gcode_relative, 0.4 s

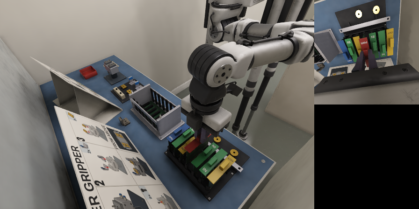R 717 275 156, 1 0 -100, 1 100 0, 11. Base. Camera 940 423 535, -39 -62 -68, -77 62 -12

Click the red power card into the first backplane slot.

G91 G1 X-1.2 Y-5.0 Z65.5 A0.0 B0.0 C0.0 S0.3
